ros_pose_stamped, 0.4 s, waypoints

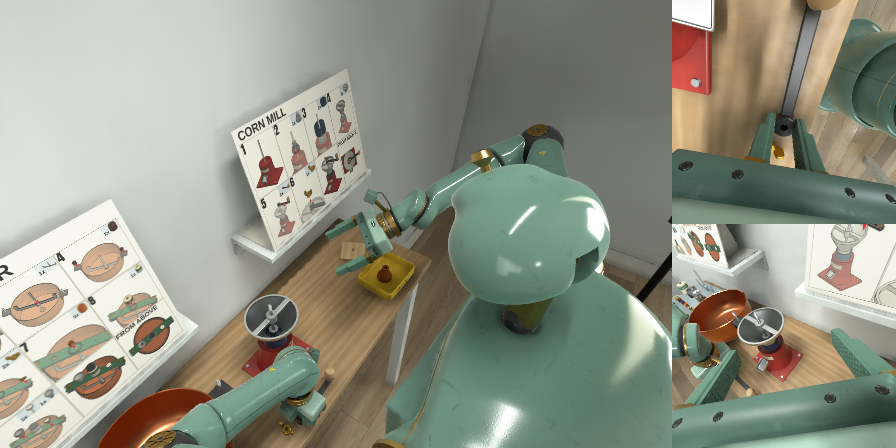R 454 -152 297, 54 70 -47, 79 -61 0, 109. L 349 92 18, 0 0 -100, -99 -11 0, 22. Base. Camera 32 344 954, 49 -57 -66, -76 -65 0
right_pose: {position: {x: 0.4543, y: -0.1519, z: 0.2972}, orientation: {x: -0.769, y: -0.376, z: -0.463, w: 0.228}}
right_gripper: {position: 0.1086}
left_pose: {position: {x: 0.3489, y: 0.0917, z: 0.0181}, orientation: {x: -0.746, y: 0.666, z: -0.001, w: 0.002}}
left_gripper: {position: 0.0220}
base: {forward: 0.0000, left: 0.0000, turn_left: 0.000}

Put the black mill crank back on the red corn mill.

right_pose: {position: {x: 0.4543, y: -0.1520, z: 0.2972}, orientation: {x: -0.770, y: -0.375, z: -0.463, w: 0.227}}
left_pose: {position: {x: 0.3480, y: 0.0906, z: 0.0464}, orientation: {x: -0.748, y: 0.664, z: -0.001, w: 0.001}}
left_gripper: {position: 0.0002}
base: {forward: 0.0003, left: -0.0002, turn_left: 0.000}
